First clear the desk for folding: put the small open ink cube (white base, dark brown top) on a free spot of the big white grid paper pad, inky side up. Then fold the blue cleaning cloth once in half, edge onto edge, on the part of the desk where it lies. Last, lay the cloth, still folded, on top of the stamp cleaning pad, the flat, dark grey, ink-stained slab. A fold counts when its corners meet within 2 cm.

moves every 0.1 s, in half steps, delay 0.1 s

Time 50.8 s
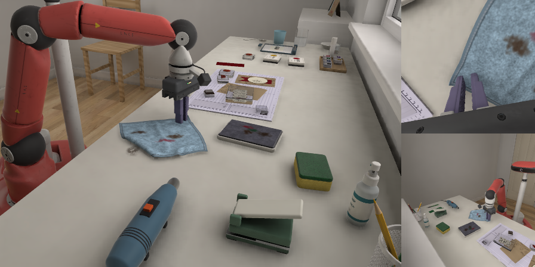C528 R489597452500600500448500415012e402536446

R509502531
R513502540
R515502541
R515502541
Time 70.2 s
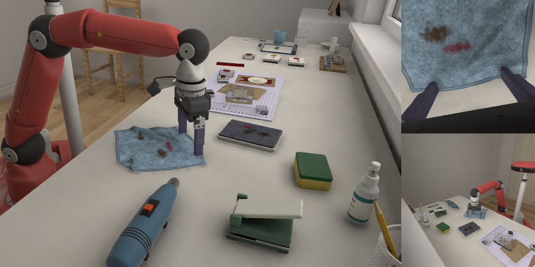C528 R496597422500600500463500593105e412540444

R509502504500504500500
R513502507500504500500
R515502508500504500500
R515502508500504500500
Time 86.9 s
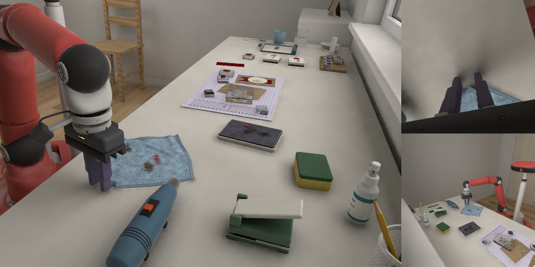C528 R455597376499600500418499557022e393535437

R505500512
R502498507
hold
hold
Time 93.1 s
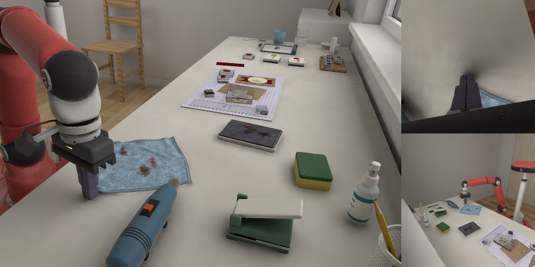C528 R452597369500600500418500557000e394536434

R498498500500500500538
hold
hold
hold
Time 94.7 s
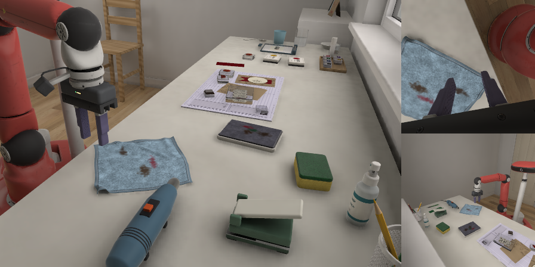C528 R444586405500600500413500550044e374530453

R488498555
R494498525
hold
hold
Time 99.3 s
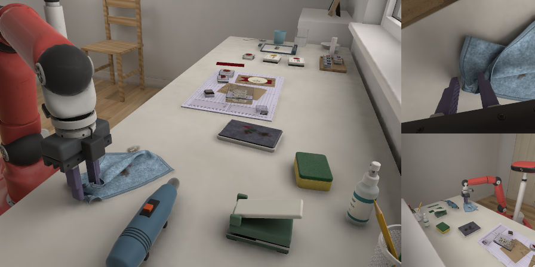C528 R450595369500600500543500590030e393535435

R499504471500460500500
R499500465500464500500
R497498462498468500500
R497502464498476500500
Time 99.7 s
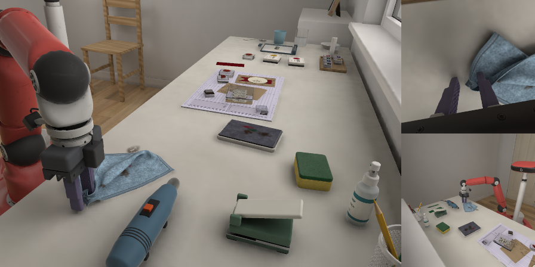C528 R450596363500600501515499599030e395537430

R497506470500484500500
R499504481500492500500
hold
hold
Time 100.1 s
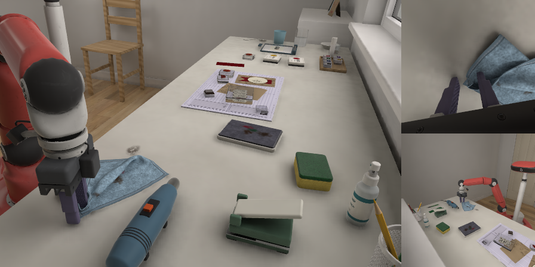C528 R450597356500600500501500600030e398539426

R498500501
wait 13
R498496501
R498476500
R499452498
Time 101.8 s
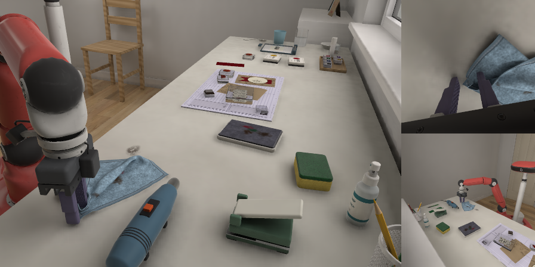C528 R450597356500600500501500600030e398539426

R498436500500498498500
R498430508500494498500
R500436533500482500500
R501450562500468500500
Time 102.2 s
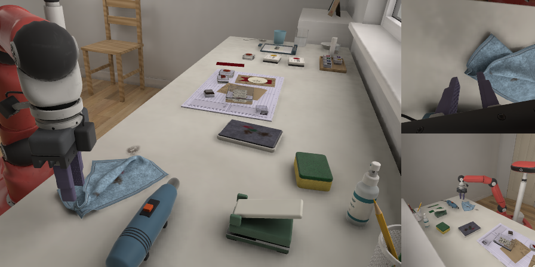C528 R450583357500600500498500600030e398539425

R501470587500460500500
R502486601500456500500
R503496606500452500500
R503498606500452500500
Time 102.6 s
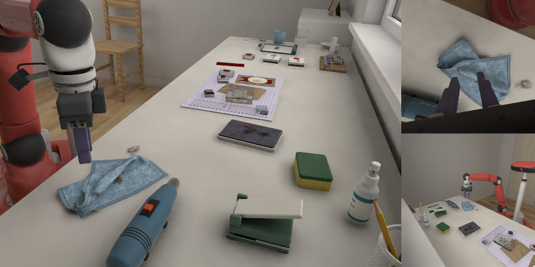C528 R451578376500600500468500595030e391535435

R500508601500456500500
R498520592500460500500
R495530577502468500500
R493532560502476500500
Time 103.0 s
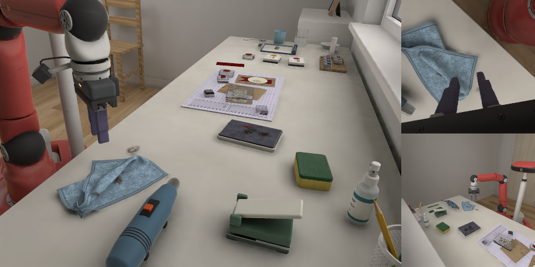C528 R451581397500600500440500580030e382531447

R494522533
R497508512500496500500
hold
hold
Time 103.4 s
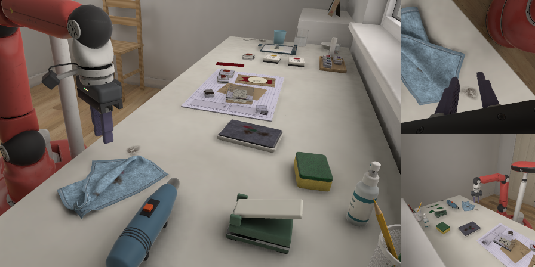C528 R450585403500600500434500575030e378530451

R491512485500486498512
R486528472500472498500
R483538467500468500500
R484540471500470500500
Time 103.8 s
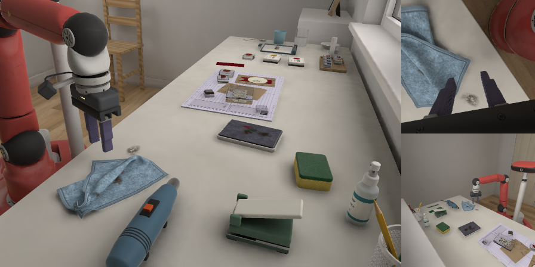C528 R449589399500600500425500566042e378531451

R488538481500480500500
R494536490
R498522500
hold
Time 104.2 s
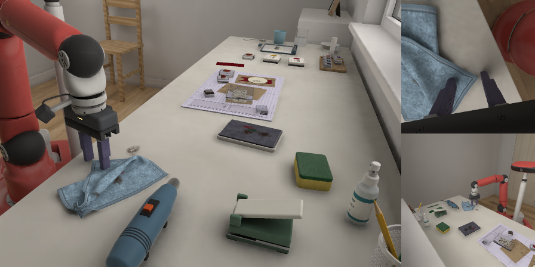C528 R447597395500600500417500556042e379531449

hold
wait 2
R498502501500500500460
R498502501500500500460
R498502501500500500460
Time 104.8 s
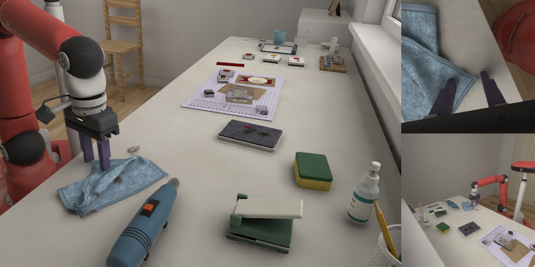C528 R447598395500600500417500556040e379531449

hold
hold
hold
R504490499502496500500
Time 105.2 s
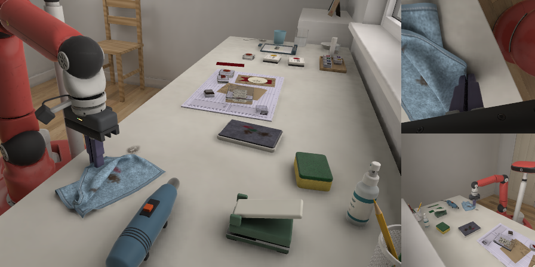C528 R447597395500600500417501556002e379531449

R516472496502490500500
R529458493500484500500
R540452489500478500500
R548454487500476500500
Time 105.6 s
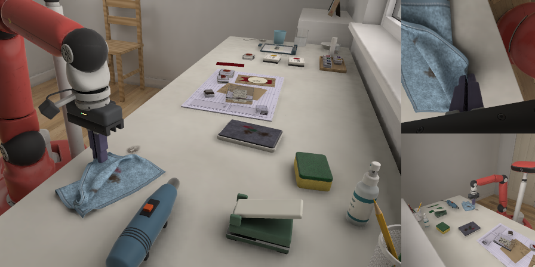C528 R451593394500600500414500550002e381531447

R553464484500474500500
R557478485500470500500
R560492484500468500500
R558510483498466500500
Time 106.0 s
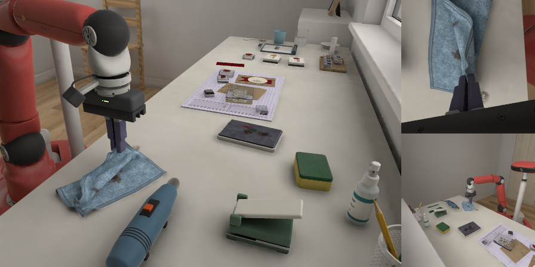C528 R462585391499600501405499532002e391533440

R553528484499466498500
R542538490500470498500
R528542495500476498500
R513532499500484500500
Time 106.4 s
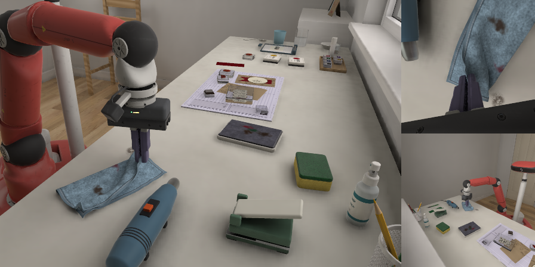C528 R474590388499600500400499509002e400537434

R504516501500492500500
hold
hold
R498498500498500500528
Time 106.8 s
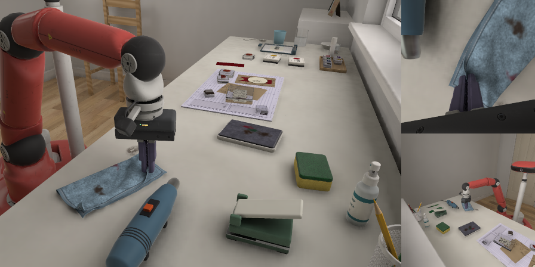C528 R476595388499600501400499501002e401538433

hold
R498498501
hold
R500498500
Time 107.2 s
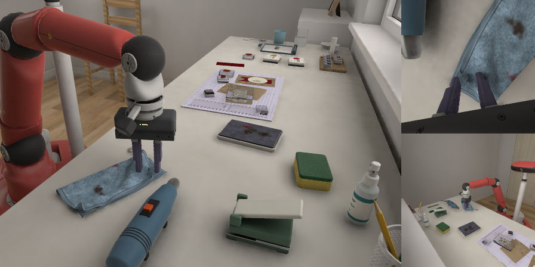C528 R476595388499600500400499501031e401538433

R514502501500498500500
R529508501500496500500
R539506501500496500500
R539502501500496498500e540520489
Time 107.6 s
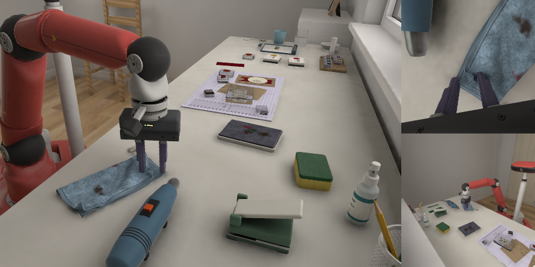C528 R479596388499600500400499500030e404539432

R536504503e537520493
R533506502500498500500e532518489
R519504499
hold
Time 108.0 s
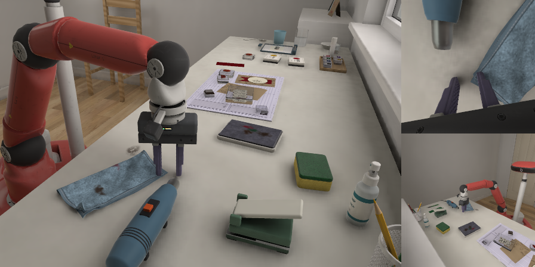C528 R487597388500600500400500498031e411543430

hold
R498500501
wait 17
R498496501
R500476502
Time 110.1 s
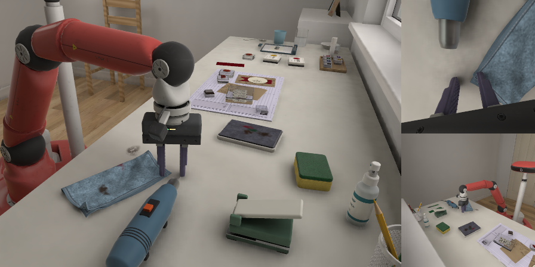C528 R488597388499600500400499497031e412544429

R500450500
R499432498500506498500
R493428494500516498500
R476440488500534500500
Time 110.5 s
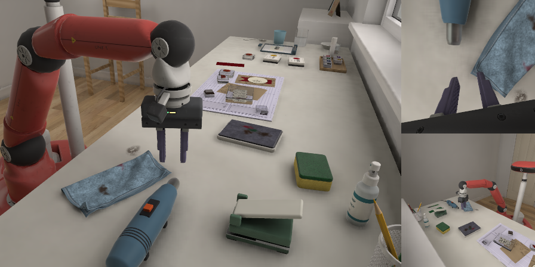C528 R489586388500600500400500501030e413544429

R462456480500550500500
R454474478500558500500
R452488478500560500500
R452494478500560500500
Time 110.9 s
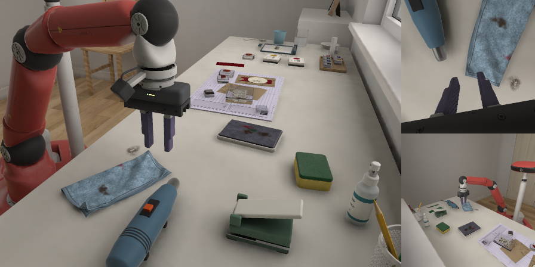C528 R481579384500600500407500536030e411543429

R451496475500560500500
R452496476500560500500
R452498478500560500500
R448500477500560500500
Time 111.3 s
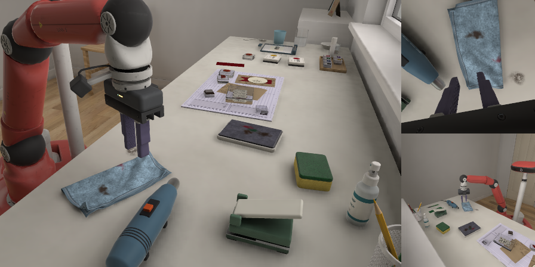C528 R471578378500600500432500574030e405540430

R446502476500560500500
R445506474500560500500
R443512473500560500500
R440516475500558500500
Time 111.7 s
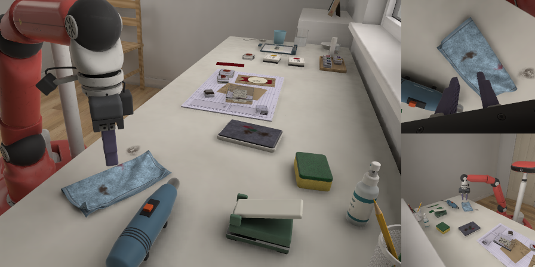C528 R460580373500600500471500596030e399538432

R444518476500552500500
R465512485500532500500
hold
R496498501
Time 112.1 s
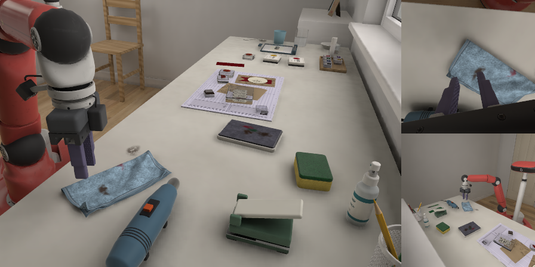C528 R451583368501600500501500600030e394536434

hold
hold
hold
R498514491500500500470
R496532483
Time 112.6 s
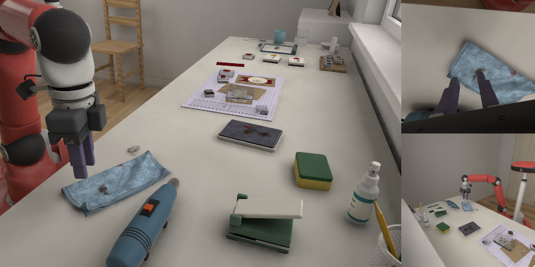C528 R451583368500600500501500600030e394536434

R495542480
R496540484
R499534481
R498526477
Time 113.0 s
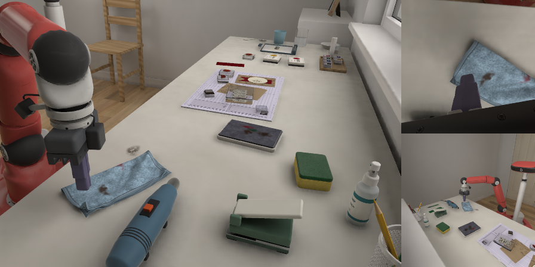C528 R451591365500600500501500600000e395536432

R498518477
R497514481
R498514485
R498512491
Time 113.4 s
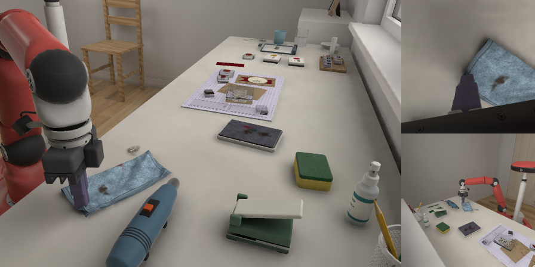C528 R451596360500600500501500600000e397538429

R499506498
hold
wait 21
R498498500
R498478500
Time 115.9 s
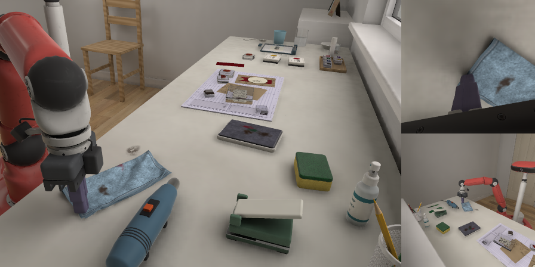C528 R451597359500600500501500600000e398538428

R498454500500502500500
R495440505500514500500
R493442511500530500500e506500508
R491460518500546500500
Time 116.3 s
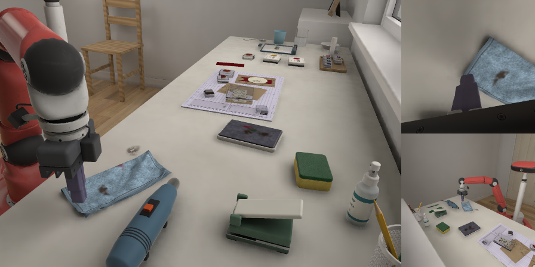C528 R451590359500600500505500600000e398538428

R492478525500556500500
R487490526500560500500
R488496524500558500500
R490500524500558500500
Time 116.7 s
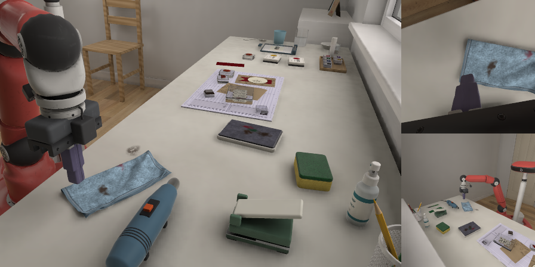C528 R449584363500600500542500591000e396537432

R490500522500556500500
R492498515500536500500
hold
hold
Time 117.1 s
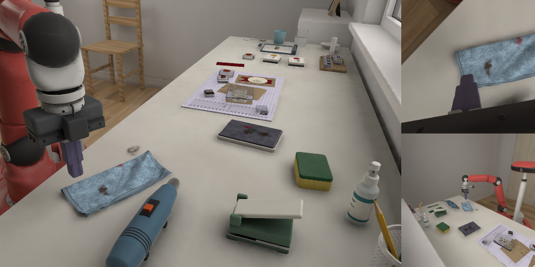C528 R447584367500600500572500569000e394535436

hold
R498510501500500498540
R496524499502500499540
R496530499503498497540
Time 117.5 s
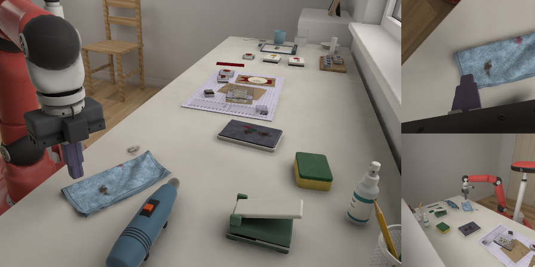C528 R447586367501600500573499569000e394535436

R497532497503498497540
R496532499500498498540
R498534500500498498535
R498530501
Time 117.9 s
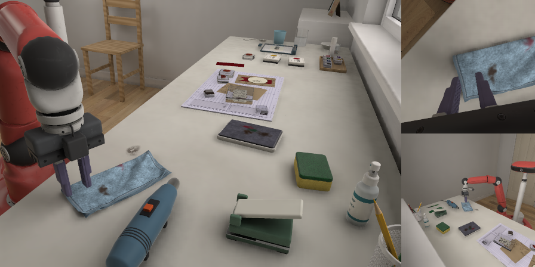C528 R447593367502600502572497570033e393535436

R498526501
R498516500
hold
hold
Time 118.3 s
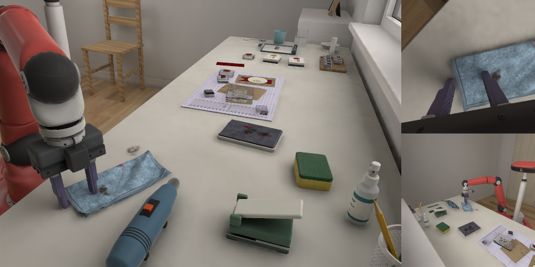C528 R447598367503600502571497570047e393535436

R498500500500500500460
R498500500500500500460
R498500500500500500461
hold
hold
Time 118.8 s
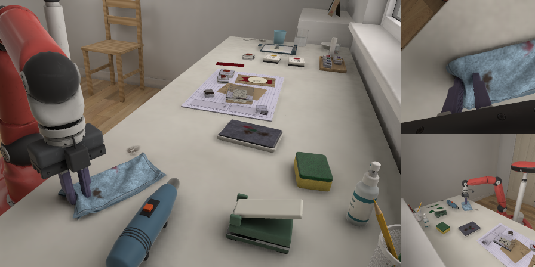C528 R447597367503600502571496570010e393535435

hold
R498494501
R501482504
R502468507498500501500
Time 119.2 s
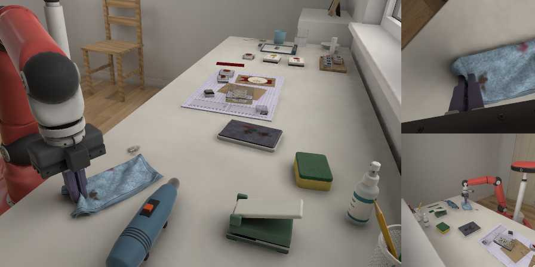C528 R447597367502600503571497570004e393535435

R504462507497500503500
R506460508
R506462508498500501500
R502470507498500501500
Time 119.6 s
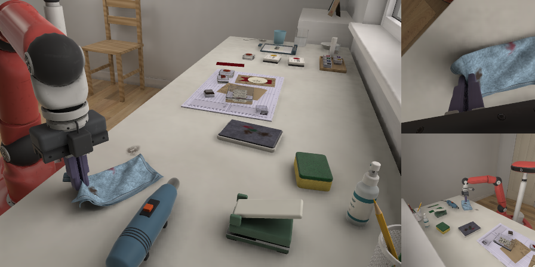C528 R449590368501600501571499570004e394535436

hold
R498496501
R498498500
hold
